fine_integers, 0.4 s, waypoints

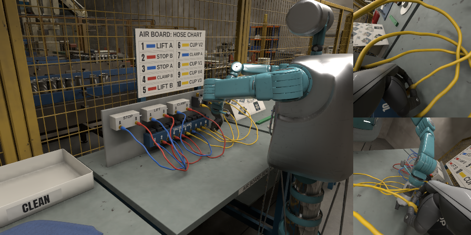R 532 -145 174, 2 0 -100, 0 100 0, 1, tips 18 36 106, 19 58 107, 7 45 63. L 538 -45 30, 23 33 -91, -21 93 29, 1, tips 18 -36 105, 19 -59 107, 7 -45 63. Base. Camera -267 1034 541, 68 -67 -30, -70 -71 0
53239,-14480,17369,42,31257,23,107,1828,3563,10562,1889,5845,10708,667,4496,6292,53760,-4506,3028,-2518,28253,4605,111,1790,-3577,10511,1898,-5861,10685,652,-4516,6287,0,0,0

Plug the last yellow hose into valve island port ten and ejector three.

53581,-14401,17384,46,31265,28,0,1995,5319,9476,2289,4145,9608,669,4499,6282,54077,-4278,3130,-2473,28415,4735,0,1985,-5153,9567,2199,-4164,9585,654,-4525,6289,3,1,0
